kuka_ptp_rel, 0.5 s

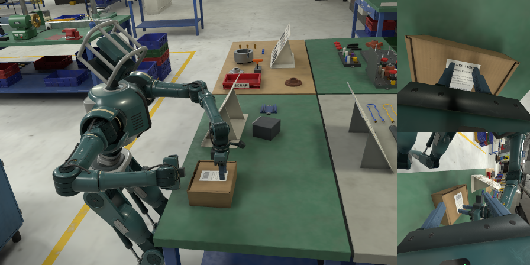R joints 106 90 -111 108 -29 78 -2, 340 -285 222, -9 88 -47, -10 46 88, 90. L joints 92 -8 -104 61 -81 78 -114, 485 -97 88, 0 0 -100, -2 -100 0, 42. Torso joints 373. Base. Camera 693 -1423 986, -19 87 -46, 98 18 -8

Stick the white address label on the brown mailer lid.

R: PTP_REL {A1 0.03, A2 0.08, A3 0.04, A4 0.09, A5 -0.03, A6 0.01, A7 0.05}
L: PTP_REL {A1 0.43, A2 0.86, A3 -0.11, A4 3.33, A5 -0.27, A6 -0.42, A7 2.42}
L: GRIP(42.5)
